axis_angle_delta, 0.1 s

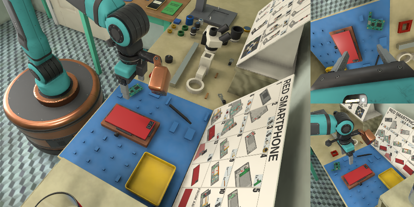R 713 -61 124, 0 1 -100, -5 100 1, 84. Camera 1005 -427 639, -30 53 -80, 86 52 2

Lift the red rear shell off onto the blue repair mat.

position: 1.6 -5.2 -1.0; rotation: -0.64 -0.13 0.76 0.3
